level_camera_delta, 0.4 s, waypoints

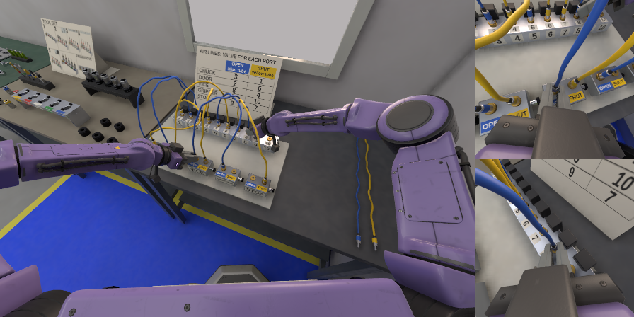R 56 555 565, -47 70 53, 75 0 66, 11. L -177 554 420, 52 70 48, 68 0 -74, 11. Base. Camera 1486, 0 80 60, 100 0 0

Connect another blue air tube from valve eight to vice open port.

R500498498499500500511 L500500500500500501513
